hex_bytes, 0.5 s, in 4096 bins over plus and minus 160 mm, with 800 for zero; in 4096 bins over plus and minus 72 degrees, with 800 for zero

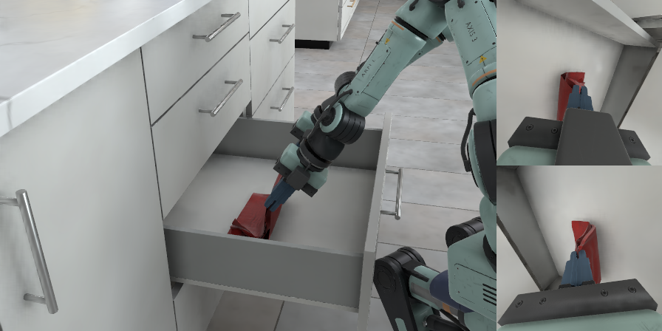R 76 594 1085, -57 82 8, 79 58 -22, 3. L 32 595 927, -58 81 9, -78 -58 22, 3. Camera 1075, -1 48 88, 100 3 0

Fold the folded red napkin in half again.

81CC1391D6F57FB818FDF7E53E091B9117FA810FDA
